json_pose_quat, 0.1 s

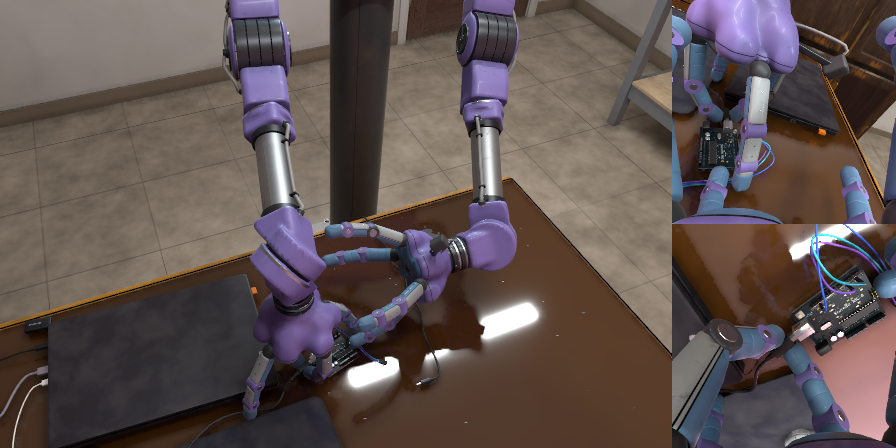R 767 -272 20, 3 4 -100, 85 53 5, 5, tips 0 -13 178, 116 0 177, 1 12 178, -116 0 177. L 690 -183 112, 12 -99 -8, -37 -12 92, 195, tips 0 110 179, 110 0 179, -1 -109 179, -110 0 179. Camera 1271 -327 904, -67 14 -73, 20 98 1
{"right": {"position": [0.767, -0.272, 0.020], "rotation": [0.003, 0.483, 0.875, 0.027], "gripper": 0.005, "thumb": [0.000, -0.013, 0.178], "index": [0.116, 0.000, 0.177], "middle": [0.001, 0.012, 0.178], "ring": [-0.116, 0.000, 0.177]}, "left": {"position": [0.690, -0.183, 0.112], "rotation": [0.655, 0.729, -0.102, 0.172], "gripper": 0.195, "thumb": [0.000, 0.110, 0.179], "index": [0.110, 0.000, 0.179], "middle": [-0.001, -0.109, 0.179], "ring": [-0.110, 0.000, 0.179]}}

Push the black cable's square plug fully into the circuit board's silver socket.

{"right": {"position": [0.766, -0.271, 0.020], "rotation": [0.003, 0.475, 0.879, 0.027], "gripper": 0.000, "thumb": [0.000, 0.013, 0.160], "middle": [-0.001, -0.025, 0.148]}, "left": {"position": [0.684, -0.185, 0.113], "rotation": [0.662, 0.724, -0.103, 0.163], "middle": [-0.004, -0.109, 0.180]}}
